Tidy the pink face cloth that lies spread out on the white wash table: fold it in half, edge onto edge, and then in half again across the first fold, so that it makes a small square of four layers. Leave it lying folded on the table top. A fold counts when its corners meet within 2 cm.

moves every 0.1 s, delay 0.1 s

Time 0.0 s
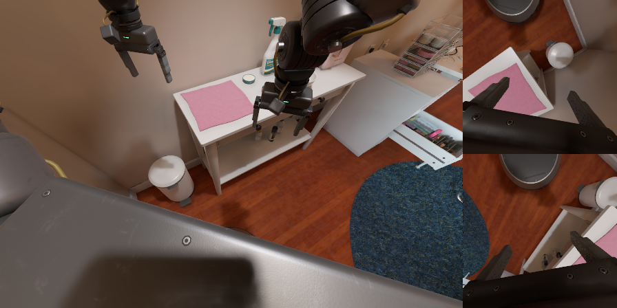C556 R533586328500600500404500527110e570481285 L438569366500600500404500527110e399492318

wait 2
L498500499
L493501498499500499500
L488502496498500498500
L484503495498500497500e486502492
L481504493498501496500e483502489
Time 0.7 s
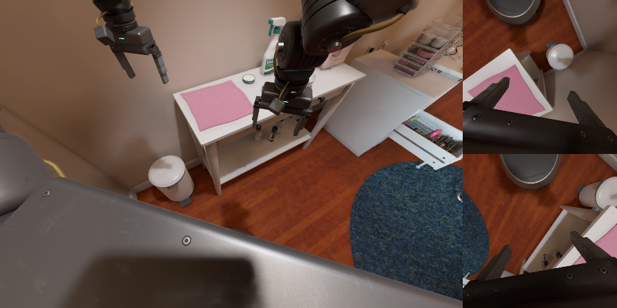C556 R533586328500600500404500527110e569481285 L435569365502600498404502527110e397493317

L478506490497501495500e479504487
L475508487496501494500e475507486
L473510486496501493500e473509484
L472512484496502491500e470511482
L471514482496503489500e467515479
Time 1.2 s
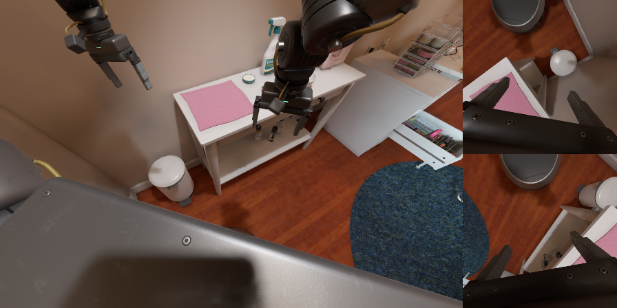C556 R533586328500600500404500527110e570481285 L422573359513599492405514528110e386496310

L472516481497503488500e466518477
L474518481499504487500e465523475
L477519483502505486500e465527474
L480520488505506485500e466530473
L483520494508506486500e470533476
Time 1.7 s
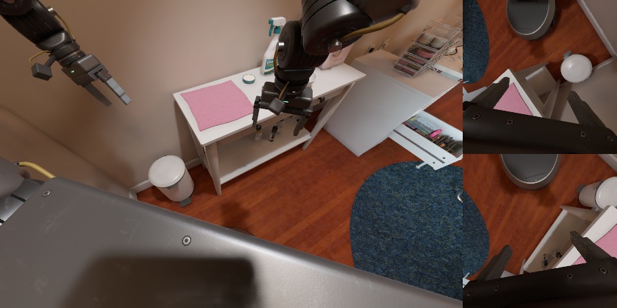C556 R533586328500600500404500527110e570481285 L409582350535593490414536535110e368506298

L486518500512506488500e473535477
L489517506514506490500e477537480
L493517511516507491500e481539484
L498518516518507492500e484541487
L503518520519507493500e488543492
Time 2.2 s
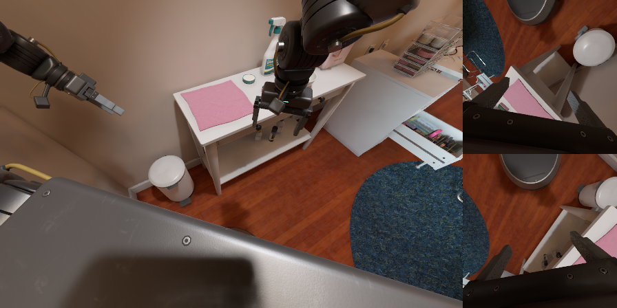C556 R533586328500600500404500527110e570481285 L403592353553585505428542555110e354525287

L509517523520508494500e493545498
L516517526520509494500e496547504
L524515529520510495500
L532513532521511496500e506544517
L539509534522512497500e511540521
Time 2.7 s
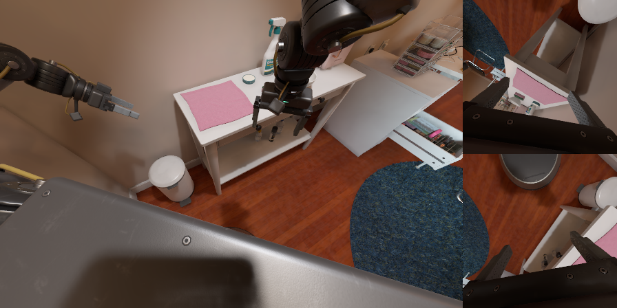C556 R533586328500600500404500527110e570481285 L411601366564573524443525578110e351549287

L546503535522513498500e516535527
L554498536523514499500e521532533
L559493535524515501500e525525537
L564489533524515503500e529519539
L565486528523515505500e533512542
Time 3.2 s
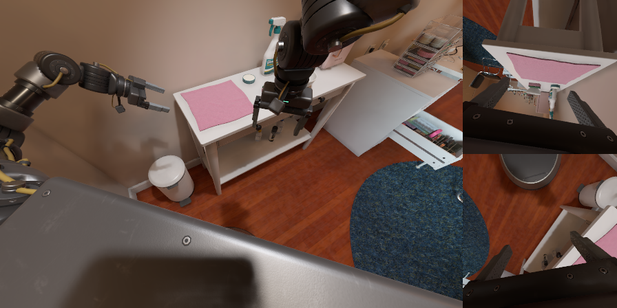C556 R533586328500600500404500527110e570481285 L437601384573560533466490593110e360567302

L567486522521517507500e536503543
L565491515519518510500e537494542
L560498508516519513500e537486539
L553505500513519516500e537483535
L544510495511519518500e537477533
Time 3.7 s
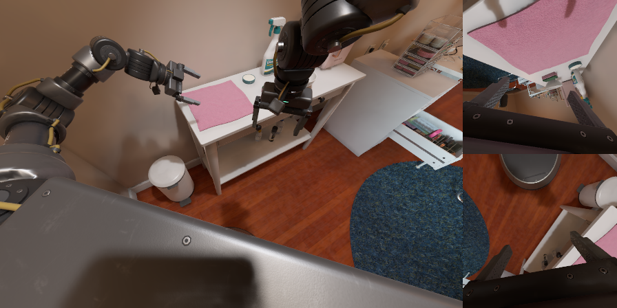C556 R533586328500600500404500527110e569481285 L470597393573562529502456590110e379567324

L534514494510519520500e535472528
L524514495509518521500e534467525
L515511497509517521500e531466519
L506509499509516521500e528465516
L499506501508514520500e525463511
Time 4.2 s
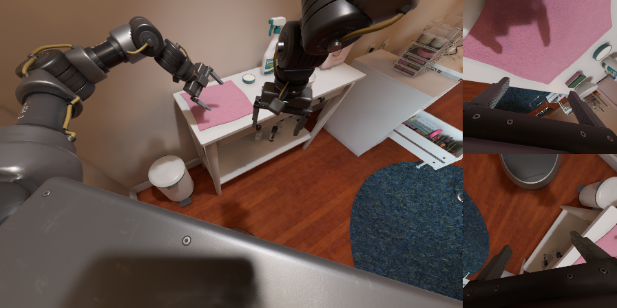C556 R533586328500600500404500527110e569481285 L484603391555581520547450573110e397553338

L492504503507512520500e523463508
L485502505506510520500e521465505
L481498508506509518500e519466503
L478497508505508517500e517470501
L475494509504506516500e515470499
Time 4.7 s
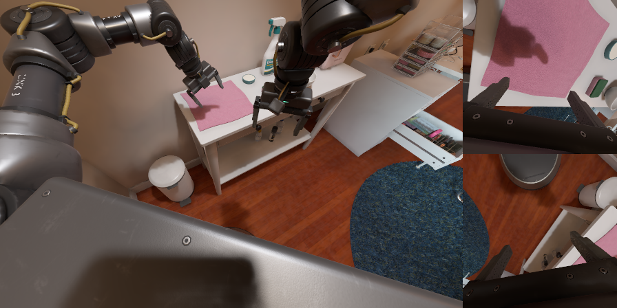C556 R533586328500600500404500527110e569481285 L478605393529593521575464555110e408535342

L473492509504505515500e512472497
L473490510504504514500e511473496
L474490509503503512500e510477496
L475488508503502511500e508478495
L476488507502502510500e507481495
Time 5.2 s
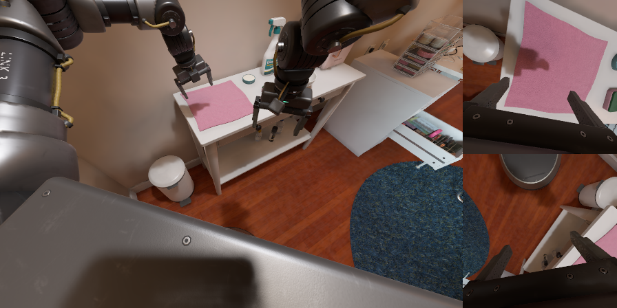C556 R533586328500600500404500527110e569481285 L464600398508596526586481547110e414521341

L479488507502501509500e508483496
L481489506502500508500e507485496
L484490505502500507500e505487496
L487491504501501505500e504491497
L490493503501501504500e502493497
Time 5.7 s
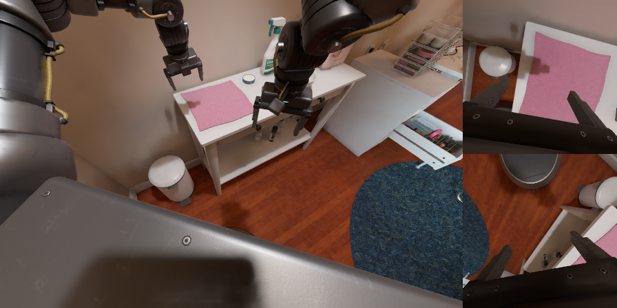C556 R533586328500600500404500527110e569481285 L454595401494596529589492545110e417512338

L493496502
L497498501
hold
hold
R494502504499506502460 L499501502500499500460
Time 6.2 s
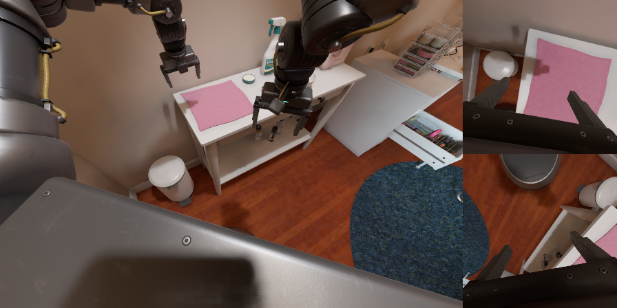C556 R533586328500600500404500527110e570481285 L452593402492595530589494544110e418510338

R487505508497513503460 L497503505500499500460
R480508513495519505460 L495506509500500501460
R475510516495523506460 L494507511500500501460
R473511518494526507460 L493507512500500500460e499513505
R472511518494527508463 L493507512e498514505
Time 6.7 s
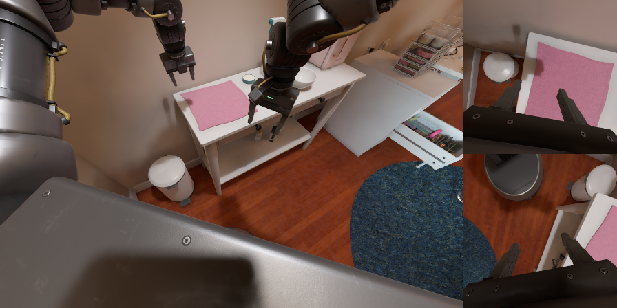C556 R524589334492599494416496554072e569488291 L450595406491595529589494545060e419512339

R471511518494528508500 L492508512
R471512518494528507500 L494508512
R471512518495528508500 L494508512
R471511518496528508500 L493508512
R471511518497528509500 L493507512e501514505
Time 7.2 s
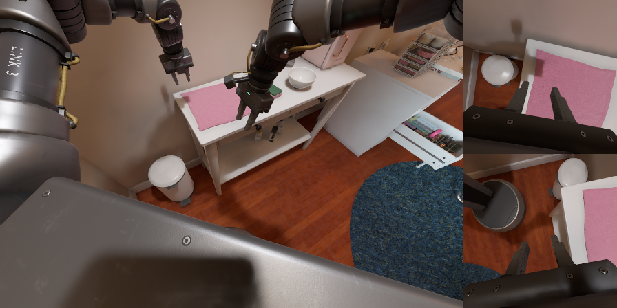C556 R509595343474596492453495588042e569503302 L446600412491595529589494545042e420518341

R470511519499528509500 L492507512501499500500
R471511519500528509500 L492508512
R471511518501528510500 L493508512
R471511518503528510500 L494507512
R471511519504528510500 L493507512
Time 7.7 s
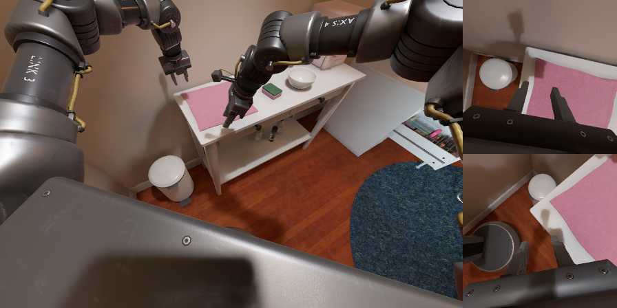C556 R494601353459591507503494600042e569517308 L442604419491595530589494546042e422524344

R471511518504528509500 L493507512e507515505
R471511518504528509500 L492508513
R469513518504528509500 L492510512
R470515519504527509500 L493512512
R471519518505525508500 L494517512
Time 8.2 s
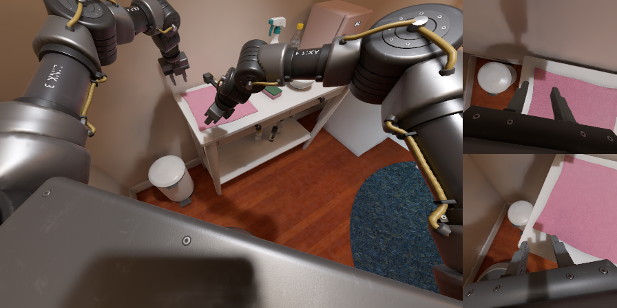C556 R478608363455583534552493585042e563529312 L438608425491595530589494546042e426531346

R473523517505522507500 L494522512
R478524513504516504500 L494523509e513526504
R485520509503511502500 L496520506e510522502
R493511505 L498512503
R498504501502502500500
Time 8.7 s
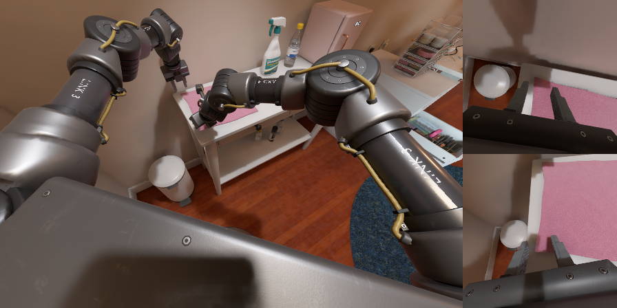C556 R467619370462577552576495564042e549542312 L435619430491595530589494546042e433542348

hold
hold
R498507498 L498508498
R497515497 L497517496
R497518496 L497521496
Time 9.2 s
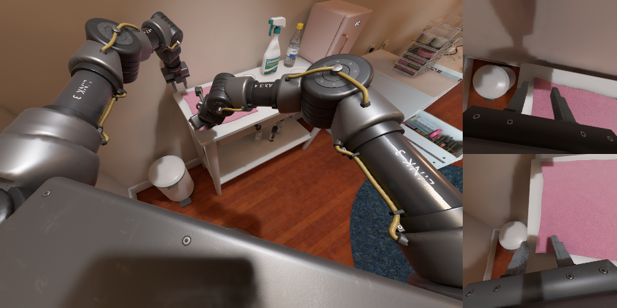C556 R466621370462576553577494564042e547544312 L435621429491595530589494546042e432543348

R498516498e501518501 L498517498
R499514498 L499514499
R500511499 L500511499
R500506499 L500507499
hold
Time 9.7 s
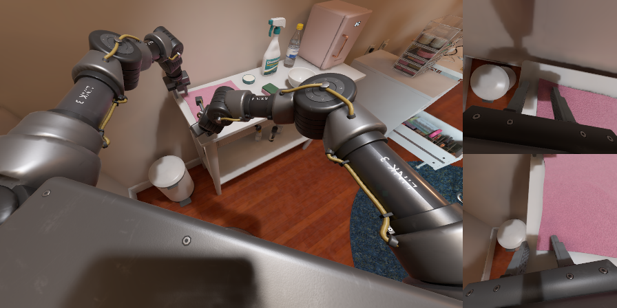C556 R465628369462576553577494564042e546552312 L434629428491595530589494546042e430548348

L500501500
hold
R500502501499500500492 L501501501500500500492
R502502502 L502501501
R503503503500500500484 L504502502500500500488
R504503503 L505502503
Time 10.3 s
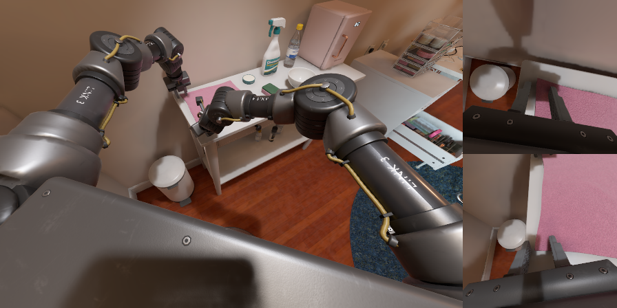C556 R466628369462576553577494564034e547552312 L434629429491595530589494546034e431548349

R504503503499500500490 L504502503500500501490
R505503504499500500500 L504502503500500501490
R503503503499500500492 L504502503499500500494
R504503504 L505502503
R503503503 L504502503500500500495
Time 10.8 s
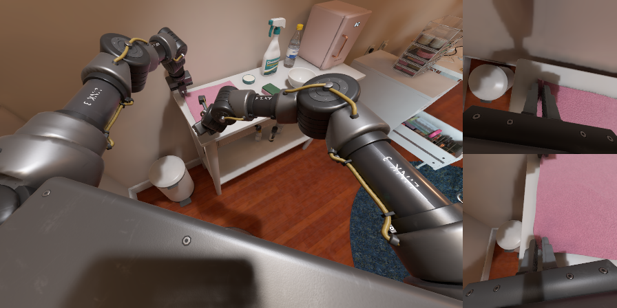C556 R468628371462575554577494564007e548552313 L437629430491595530589494546008e436550349

R503503502499499500495 L503502502
R503502502 L501501501
hold
R501501501 L500500501
hold
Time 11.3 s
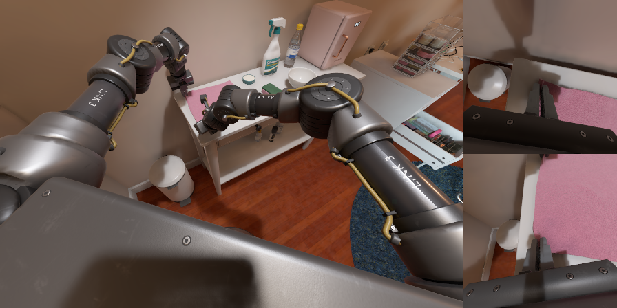C556 R469628372461575553576494564004e549552313 L438629431491595530589494546004e438550349

R501499500 L500498501
R500491500 L499490500
R498482499 L497481499
R494475496 L493475496
R490473494 L490472494
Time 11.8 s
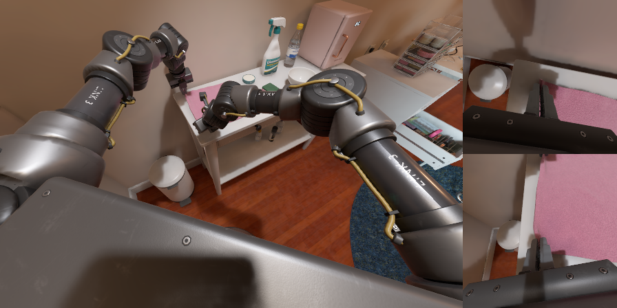C556 R468625371461576553576495564004e549550312 L438625430491595530589494546004e436547348

R485473492 L486470492
R482474492 L483472491
R482476492e489500498 L483475491
R484479492e495530501 L486479492
R492488495e500540501 L491486495
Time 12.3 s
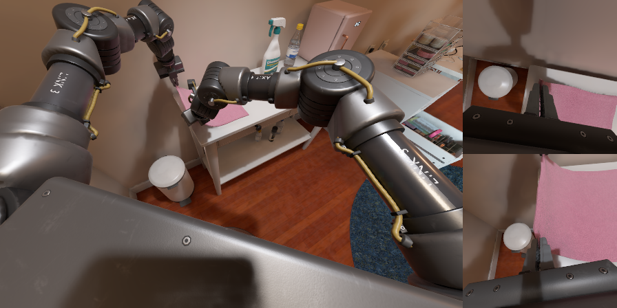C556 R461611368461576553576494564004e545543312 L431611427491595531589494546004e424536347

Re501526500
R501500501
hold
hold
hold
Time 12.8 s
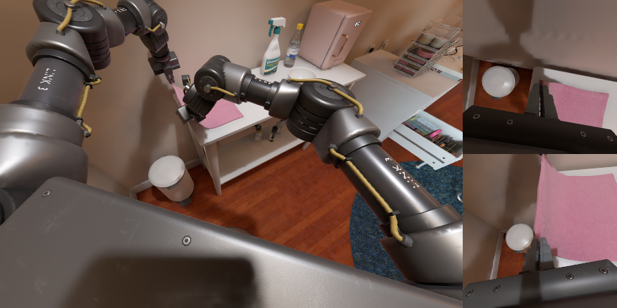C556 R459608367461576553576494564004e545554312 L428608425491595530589494546004e421533345

hold
R500499499
hold
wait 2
R502501500 L502500501
R511503505497502500500 L511502505503501499500
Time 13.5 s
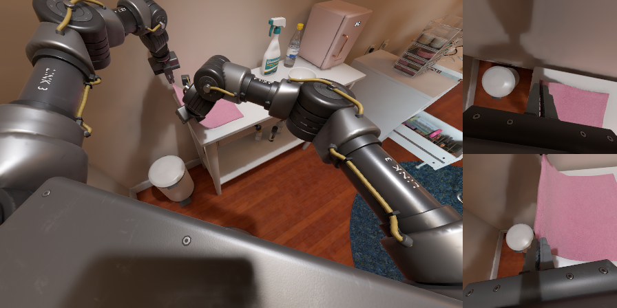C556 R459608366461576553576494564004e545554312 L428608425491595530589494546004e421533345

R521506510494504501500 L522506510506502498500
R530508515491505502500 L529508514509503497500
R534510517490505502500 L533510516510504496500
R536510518489506502500 L535510517511504496500
R536510517489506502500 L536510517512504496500
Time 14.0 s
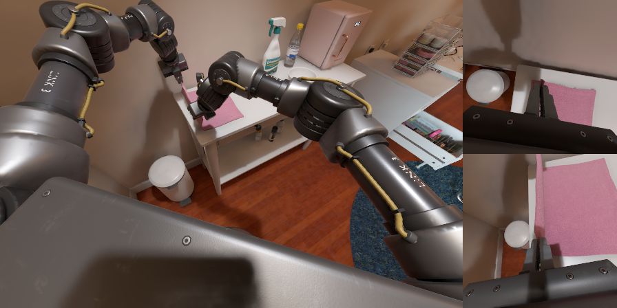C556 R469611372463580546580503560004e550555313 L439611431496591540590486541004e421536346

R535511517490506502500 L535511517511504495500
R534512516490506502500 L533512516510504495500
R532514515490505502500 L531514515510504496500
R529514514492505502500 L528515514510504497500
R525513512493504502500 L524514512509503497500
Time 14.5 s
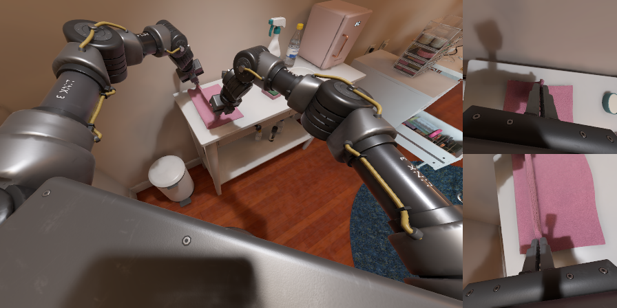C556 R487617381464587534585516549004e554555313 L456617439505582556591473531004e424543347

R521511510494504501500 L520511510507502497500
R512506506 L512506505
R504502502499501500500
L500499500501501500500
R500499499 L500500500
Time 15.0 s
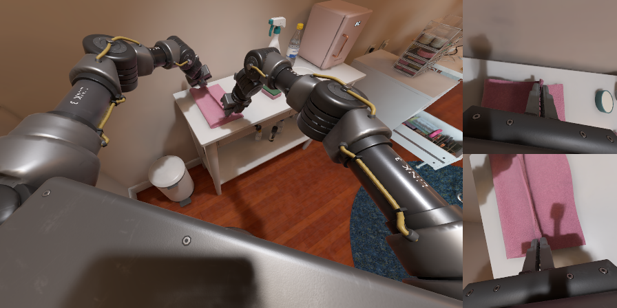C556 R496622385464589529588522543004e552555313 L465622443510577564591467526004e428549348

hold
hold
hold
hold
R501500500
hold
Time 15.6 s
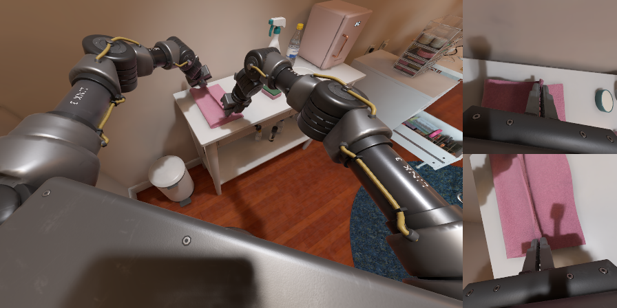C556 R496622385464589529588522543004e552555313 L465622443510576564591467525004e427549348

hold
R500500500
hold
hold
R507501503 L507501503
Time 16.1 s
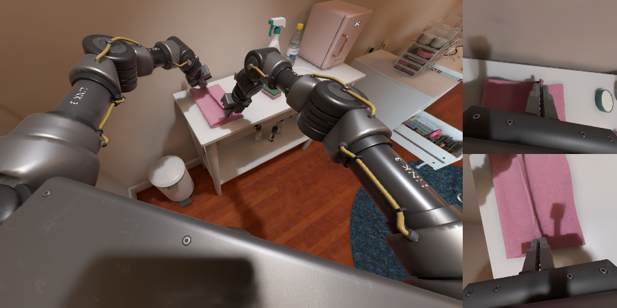C556 R496622385464589529588522543004e552555313 L465622443510576564591467525004e428549348

R514503506 L513502507
R519504508 L519504509
R520505508 L519504510
R518504508 L517504509
R515503507 L515504508
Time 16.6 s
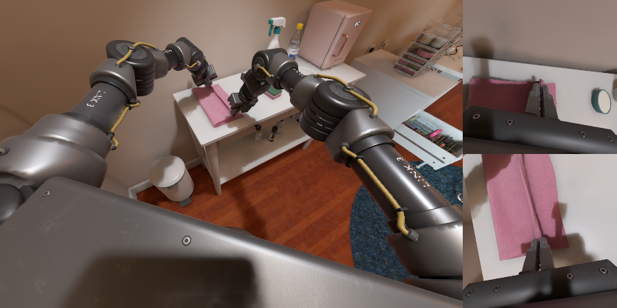C556 R503624389464589529588522543004e553556313 L472624447511576564591467525004e437552349

R512502506 L512503507
R509502504500500500531 L509502505500500500527
R506500502 L505500503
Re502499501 L502498501
R500498500e503497501
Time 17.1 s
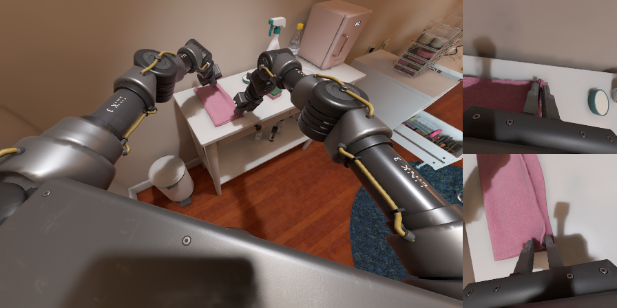C556 R508625391464588529587522543030e552555313 L477625450511576564591467525015e450557348

Re503497501 L500498500
L500498500
R500497499 L501497500
R502489500 L501489500
R505479500 L503480499500501500515
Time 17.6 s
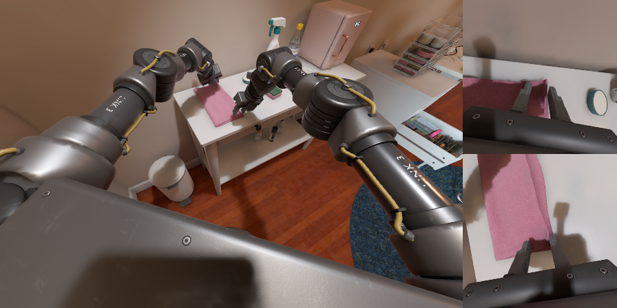C556 R508624391464589529588522543035e554554313 L477624450511576564591467525031e451557348

R510470493 L506475490499507502500
R516464484 L508476478497514505500
R522463475500499500500 L511482466495521507500e465465500
R525464468 L513488457493526509500
R527465465499499500500e558481490 L513492453493529510500
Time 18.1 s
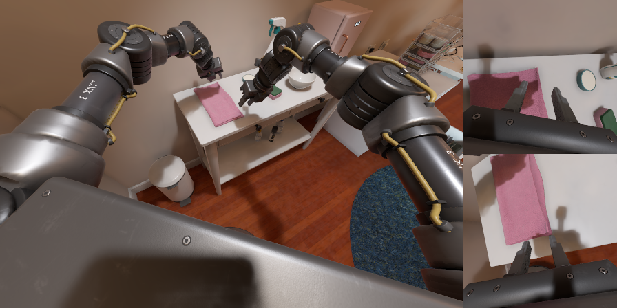C556 R516607384464589529587521544035e572547314 L481613440518580557596474505046e440544349

R528467463e553473487 L513493453493530510500
R529471461498499500500e550469483 L513495452494530510500
R530475458e549474480 L514496452495530511500
R532480457499498501500e547477477 L514499453497529511500
R533484456e546480474 L514500453499529511500
